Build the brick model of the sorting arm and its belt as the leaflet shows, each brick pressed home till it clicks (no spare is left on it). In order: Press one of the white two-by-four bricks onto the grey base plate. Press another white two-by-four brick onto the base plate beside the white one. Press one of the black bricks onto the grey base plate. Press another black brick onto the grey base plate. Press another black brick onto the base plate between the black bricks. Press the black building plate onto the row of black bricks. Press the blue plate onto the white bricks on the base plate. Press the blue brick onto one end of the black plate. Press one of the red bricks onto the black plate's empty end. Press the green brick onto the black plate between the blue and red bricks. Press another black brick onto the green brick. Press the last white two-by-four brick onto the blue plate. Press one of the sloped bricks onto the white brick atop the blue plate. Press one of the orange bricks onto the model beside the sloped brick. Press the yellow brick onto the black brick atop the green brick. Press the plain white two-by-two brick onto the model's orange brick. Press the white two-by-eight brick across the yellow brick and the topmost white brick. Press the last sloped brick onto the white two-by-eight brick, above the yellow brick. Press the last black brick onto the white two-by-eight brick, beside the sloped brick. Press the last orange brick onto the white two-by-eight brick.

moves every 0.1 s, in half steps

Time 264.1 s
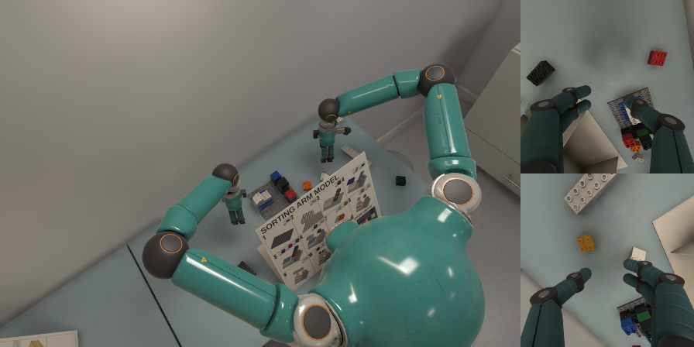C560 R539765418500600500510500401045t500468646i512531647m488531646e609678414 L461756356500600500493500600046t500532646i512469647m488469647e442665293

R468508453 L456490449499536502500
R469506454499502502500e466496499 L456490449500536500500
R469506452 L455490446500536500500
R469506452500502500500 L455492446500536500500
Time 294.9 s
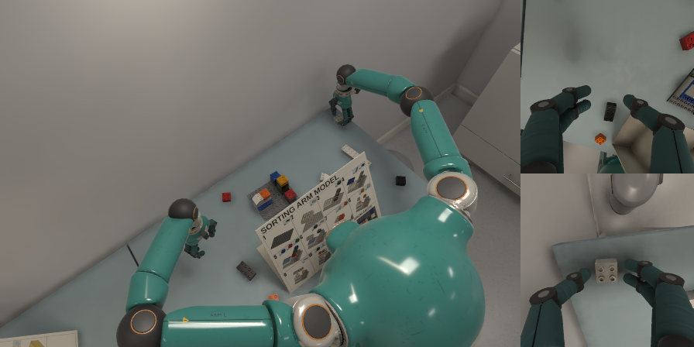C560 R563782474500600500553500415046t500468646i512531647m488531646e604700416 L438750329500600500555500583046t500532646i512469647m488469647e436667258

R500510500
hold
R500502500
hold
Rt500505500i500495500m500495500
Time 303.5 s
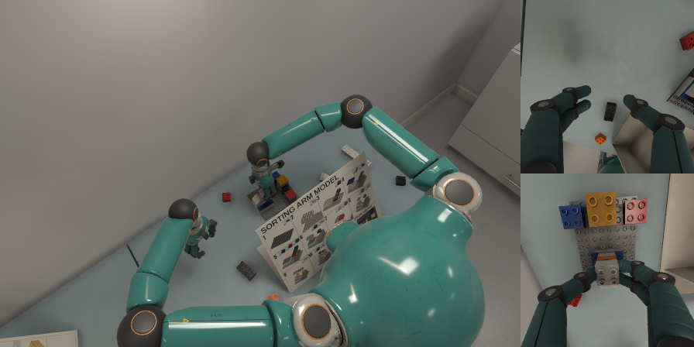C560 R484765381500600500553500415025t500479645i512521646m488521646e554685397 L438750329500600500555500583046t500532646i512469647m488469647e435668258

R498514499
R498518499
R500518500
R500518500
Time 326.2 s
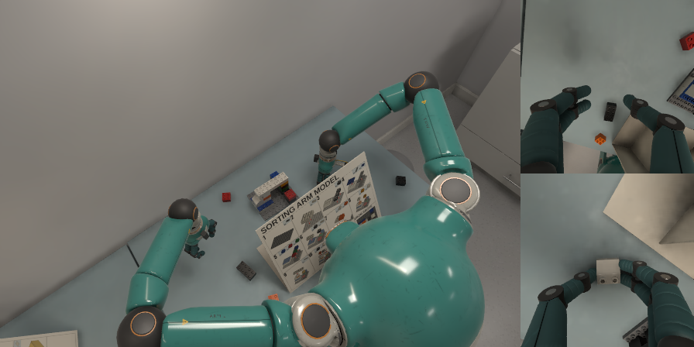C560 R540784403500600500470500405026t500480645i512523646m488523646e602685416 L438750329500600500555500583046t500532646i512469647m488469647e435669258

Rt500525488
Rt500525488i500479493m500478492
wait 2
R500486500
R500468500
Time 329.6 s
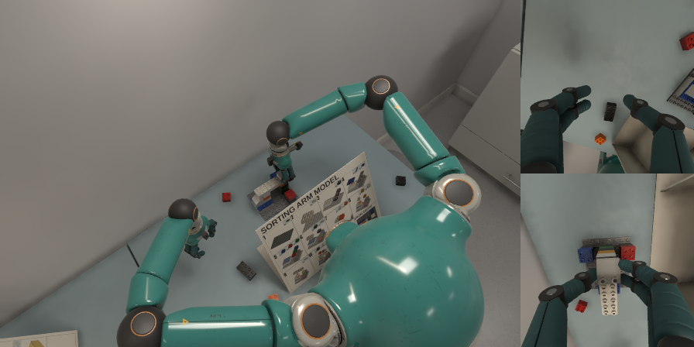C560 R500755391500600500555500416025t500480645i512523646m488523646e570677407 L438750329500600500555500583046t500532646i512469647m488469647e435668258

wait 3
R500502500
R499504502500498500500
R499506502t500524489i500478492m500478491
R499504502
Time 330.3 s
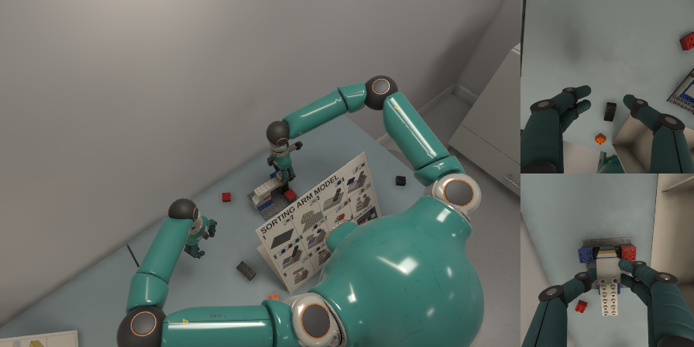C560 R500755391500600500555500417025t500480645i512523646m488523646e570678407 L438750329500600500555500583046t500532646i512469647m488469647e435668258

hold
hold
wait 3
R499502502500502500500
R497504500
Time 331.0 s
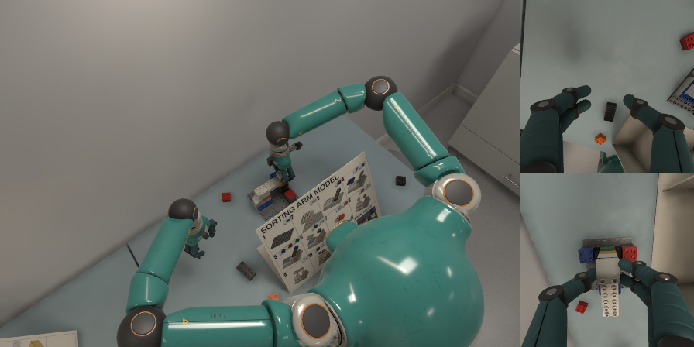C560 R499756392500600500555500416025t500480645i512523646m488522646e570678407 L438750329500600500555500583046t500532646i512469647m488469647e435668258

hold
R500502500
hold
R500502500
R500504500
hold
R500506500
hold
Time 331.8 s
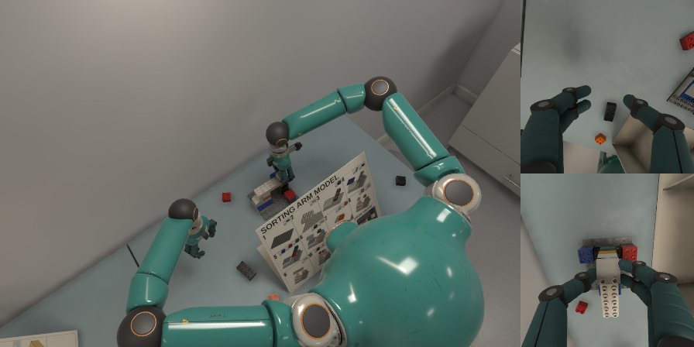C560 R499756392500600500555500416025t500480645i512522646m488522646e570678407 L438750329500600500555500583046t500532646i512469647m488469647e435668258

R500506500
R500508500
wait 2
R500510500
R500514500
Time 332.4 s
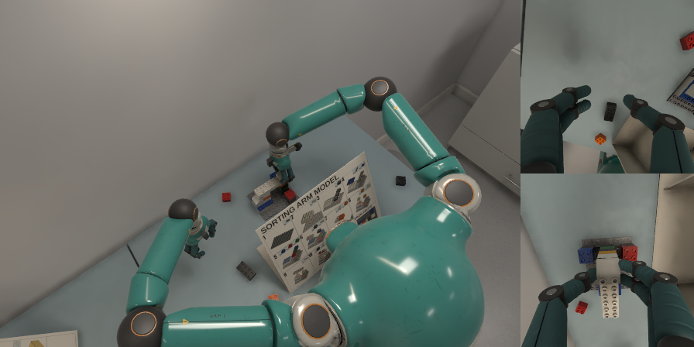C560 R499757392500600500555500416025t500480645i512522646m488522646e570679407 L438750329500600500555500583046t500532646i512469647m488469647e435668258

R500516500
R500516500
R500516500
R500518500
R502522501
R502524501t500526488i500480494m500480494
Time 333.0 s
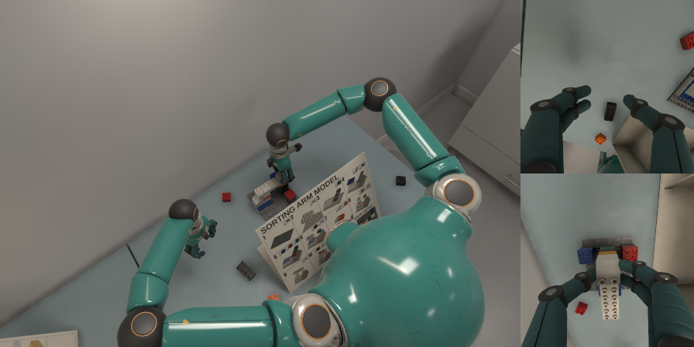C560 R499757392500600500555500416025t500480644i512522645m488522645e570679407 L438750329500600500555500583046t500532646i512469647m488469647e435668258

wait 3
R502518501
R503510500
R503506500
R502500501t500520492i500485495m500484495
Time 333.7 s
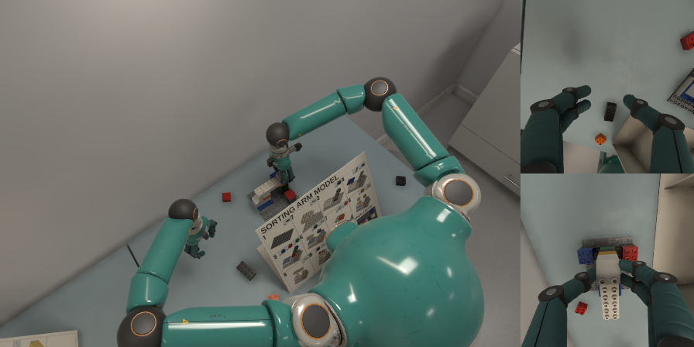C560 R499757392500600500555500416025t500480644i512522646m488522646e570679407 L438750329500600500555500583046t500532646i512469647m488469647e435669258

Rt500507498i500495499m500494499
Rt500499500i500501500m500501500
Rt500498500i500502500m500502500
Rt500497500i500503500m500503500
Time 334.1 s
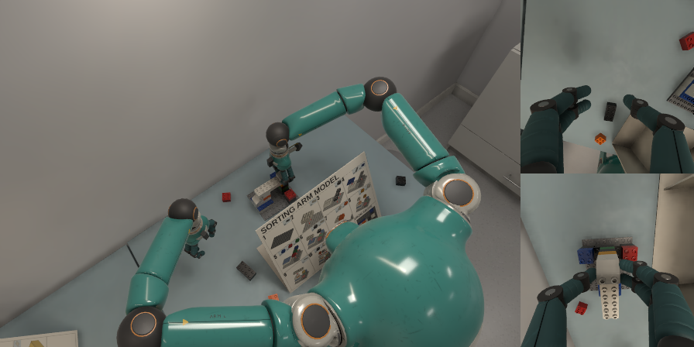C560 R499757392500600500555500416029t500478645i512524646m488524646e570679407 L438750329500600500555500583046t500532646i512469647m488469647e435668258

Rt500497500i500504500m500504500
Rt500491500i500507500m500507500
Ri500505500m500505500
hold
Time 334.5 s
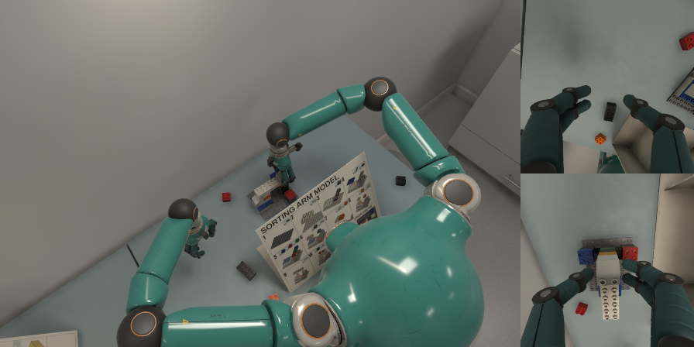C560 R500757392500600500555500416042t500471645i512530646m488530646e570679407 L438750329500600500555500583046t500532646i512469647m488469647e435668258

hold
hold
hold
R501486498
R503472500
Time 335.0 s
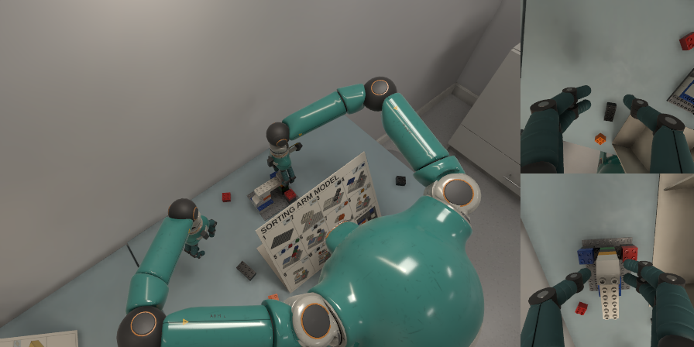C560 R500757392500600500555500416045t500468645i512531646m488531646e570678407 L438750329500600500555500583046t500532646i512469647m488469647e435668258

R510462507500502500500
R521462516500504500500
R543472530500508500500
R562488541500510500500
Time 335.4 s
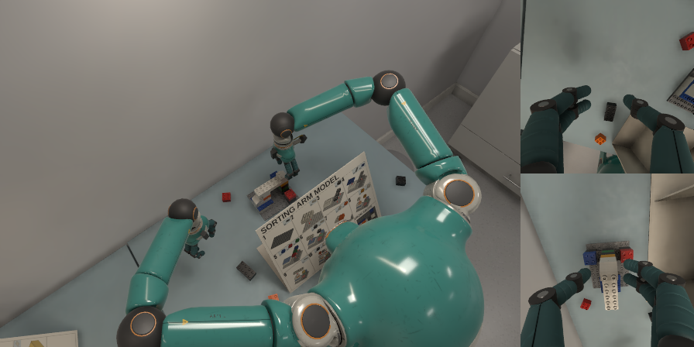C560 R503749394500600500553500415045t500468645i512531646m488531646e576674408 L438750329500600500555500583046t500532646i512469647m488469647e435668258

R570498550500510500500
R572502551498510499500
R571508545498512499500e570494513
R573514539500512500500
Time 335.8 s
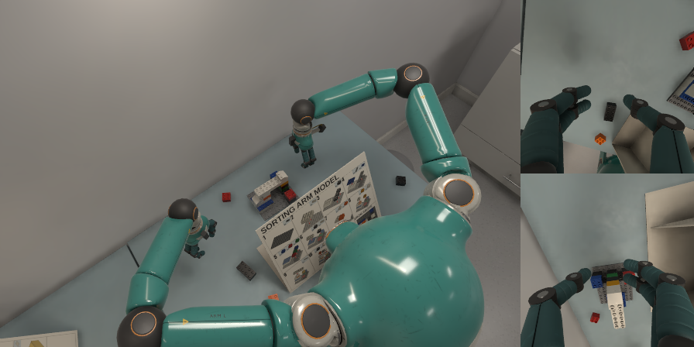C560 R520749406500600500545500410045t500468645i512531646m488531646e593673412 L438750329500600500555500583046t500532646i512469647m488469647e435669258

R574518538500514500500
R574522541500514500500
R574524541501514498500
R574524541501514498500
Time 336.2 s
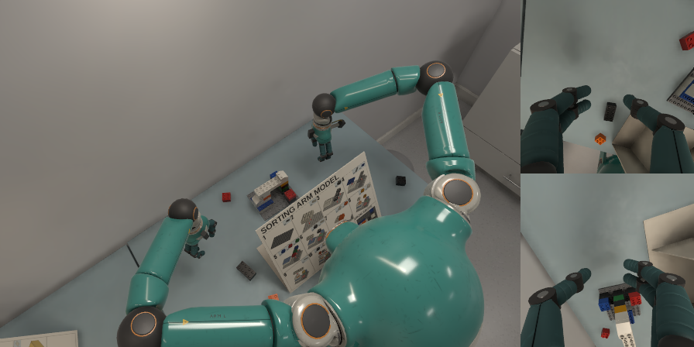C560 R536753414500600500535500406045t500468645i512531646m488531646e608675414 L438750329500600500555500583046t500532646i512469647m488469647e435669258

R572524541500514500500
R573524539498514499500
R577524540498514499500
R577522540500514500500e561502486
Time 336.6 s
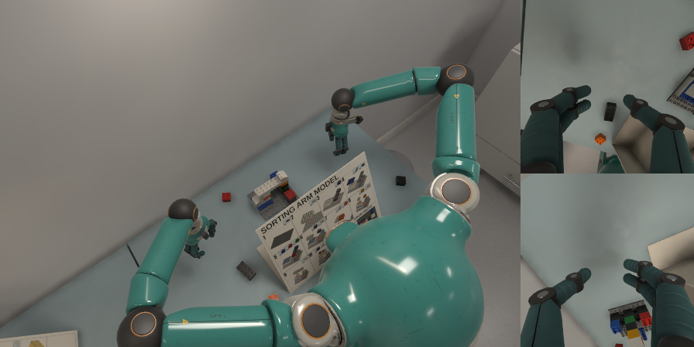C560 R552758423500600500525500403045t500468645i512531646m488531646e623677412 L438750329500600500555500583046t500532646i512469647m488469647e435669258

R576522535500516500500
R575520526501516498500
R576526505501516498500
R575524483500518500500
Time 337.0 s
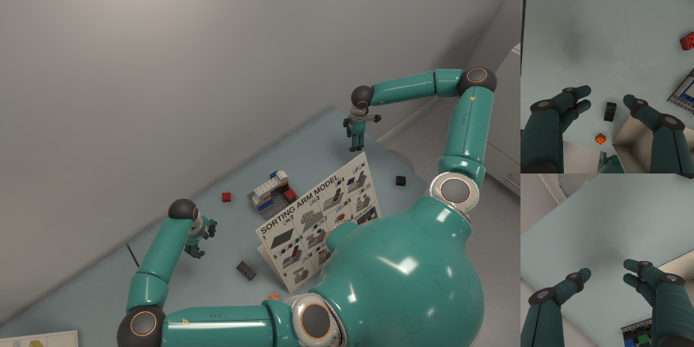C560 R569763428500600500513500401045t500468645i512531646m488531646e636678408 L438750329500600500555500583046t500532646i512469647m488469647e435668258

R572524467500520500500
R571524455500520500500
R569522451500518500500
R569522451500518500500
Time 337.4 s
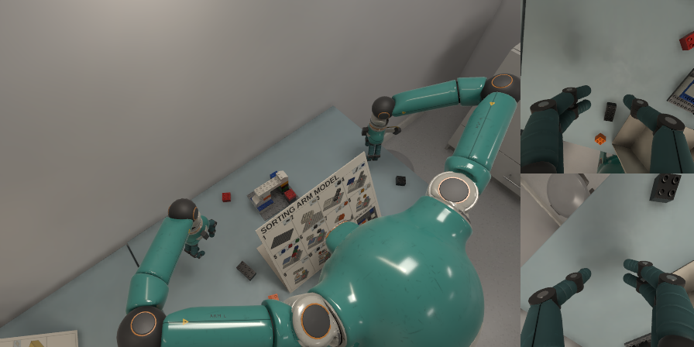C560 R584768419500600500499500400045t500468645i512531646m488531646e650678400 L438750329500600500555500583046t500532646i512469647m488469647e435668258

R570524450498518499500
R569522451498516499500
R564520451500514500500
R558518449500510500500
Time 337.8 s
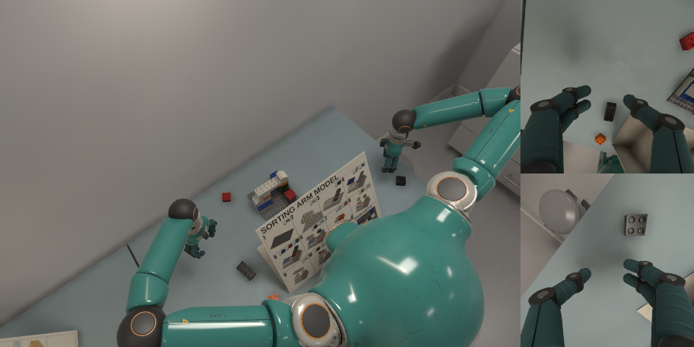C560 R599773409500600500487500401045t500468645i512531646m488531646e662677390 L438750329500600500555500583046t500532646i512469647m488469647e435668258

R550516450e540500453
R541512456
R532510464500500500500
R527508470
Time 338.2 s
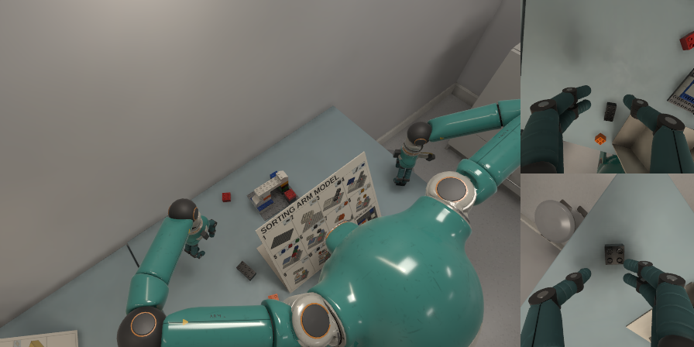C560 R608776399500600500485500401045t500468645i512531646m488531646e669677381 L438750329500600500555500583046t500532646i512469647m488469647e435669258

R520506477
R512502487
hold
R501502498
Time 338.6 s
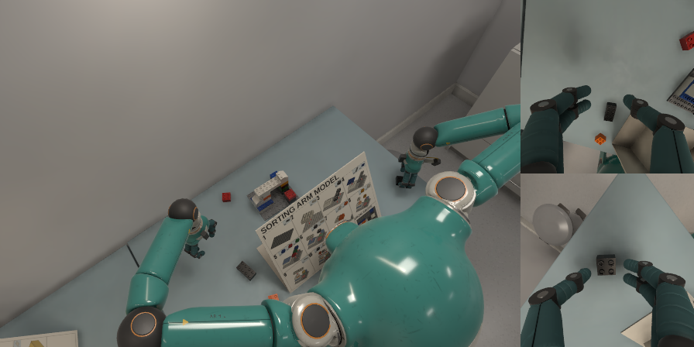C560 R611777396500600500485500401045t500468645i512531646m488531646e671677377 L438750329500600500555500583046t500532646i512469647m488469647e435669258

hold
hold
hold
R500510500500502500500
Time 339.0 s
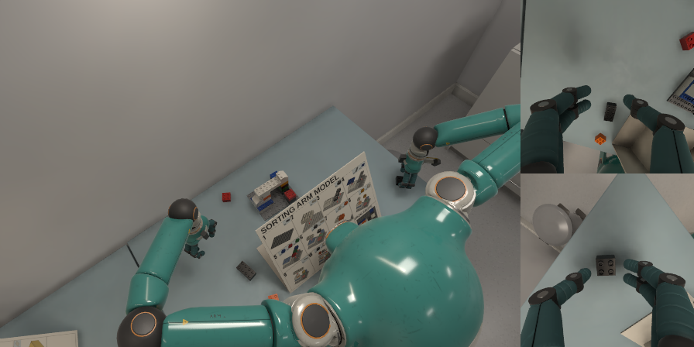C560 R611777395500600500485500401045t500468645i512531646m488531646e671677378 L438750329500600500555500583046t500532646i512469647m488469647e435669258

R499520502
R498524503
R498522503
R499516502
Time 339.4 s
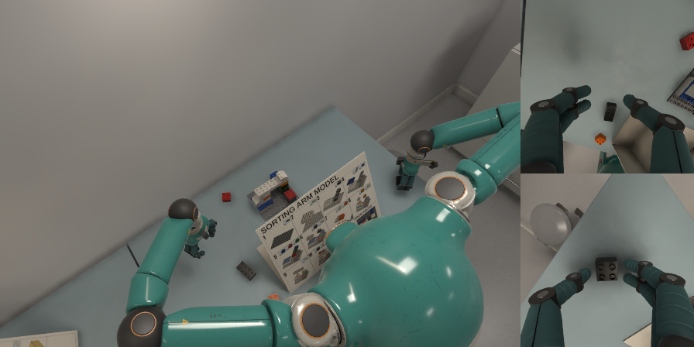C560 R611782396500600500484500401045t500468645i512531646m488531646e668677381 L438750329500600500555500583046t500532646i512469647m488469647e435669258

R499510502
R500504500500502500500
hold
R500500500
Rt500503500i500497500m500496500
Rt500504500i500496500
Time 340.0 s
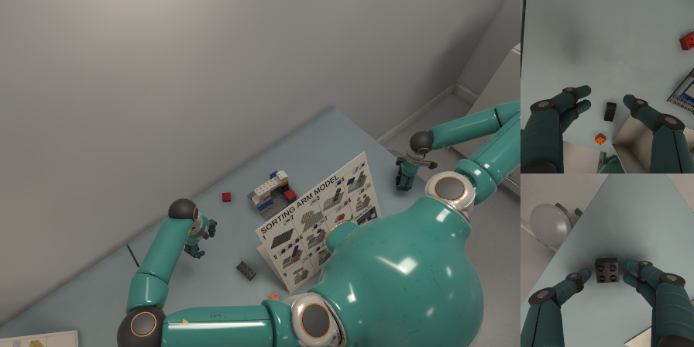C560 R611783396500600500483500401045t500468645i512531646m488530646e668678383 L438750329500600500555500583046t500532646i512469647m488469647e435669258

Rm500496500
Rt500504500i500496500m500496500
Rt500504500i500496500m500496500
Rt500504500m500496500
Rt500504500i500496500m500496500
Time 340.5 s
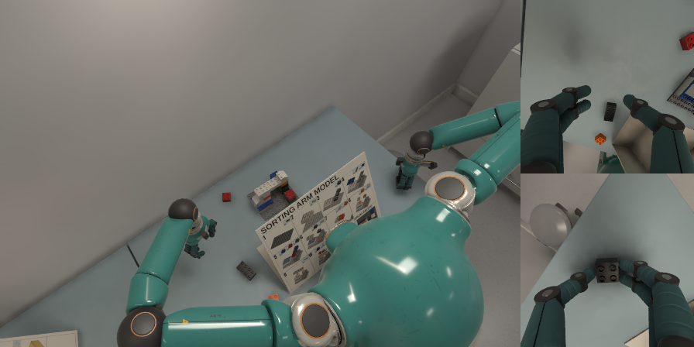C560 R611783396500600500483500401032t500475645i512524646m488524646e668678383 L438750329500600500555500583046t500532646i512469647m488469647e435669258

Rt500504500i500496500m500496500
Rt500504500m500496500
Rt500500501i500501500m500500501
Rt500510497i500493498m500493498
Rt500520492i500485496m500485495
Rt500527487i500479492m500479491
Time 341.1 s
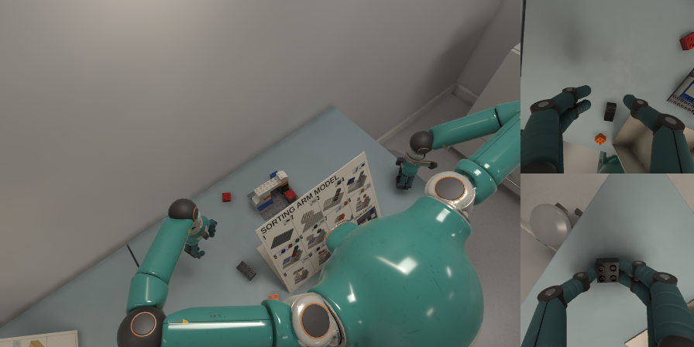C560 R611783396500600500483500401027t500478645i512522646m488522647e668678383 L438750329500600500555500583046t500532646i512469647m488469647e435669258

Ri500480493m500479492
Rt500526488i500479492m500478491
Rm500478492
hold
R500498500
R500486500
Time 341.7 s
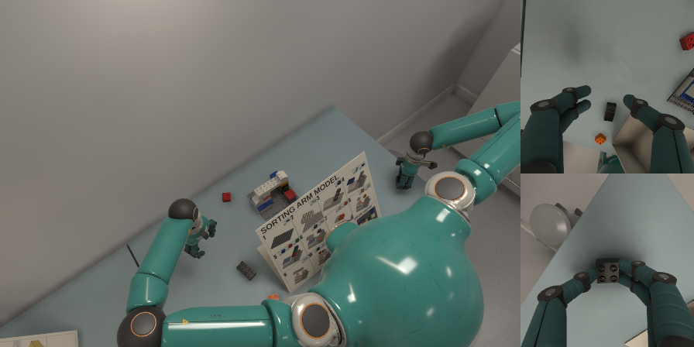C560 R611783396500600500483500401025t500479644i512522646m488521646e668678382 L438750329500600500555500583046t500532646i512469647m488469647e435669258

R498472503
R486462515500498500500
R474460528500496500500
R458464546500494500500
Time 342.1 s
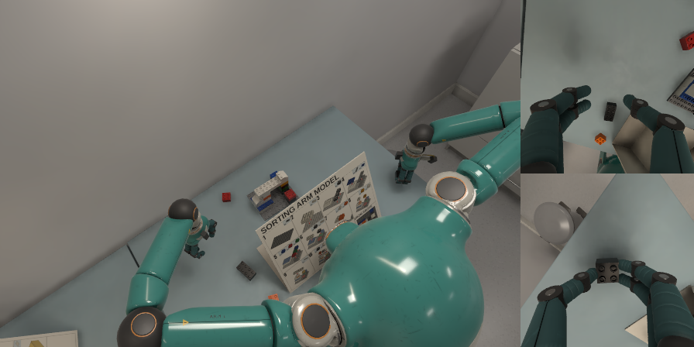C560 R608775399500600500484500401025t500479644i512522646m488521646e669677381 L438750329500600500555500583046t500532646i512469647m488469647e435669258

R447470560500492500500
R441474563500490500500
R437474560500490500500
R435470554500488500500
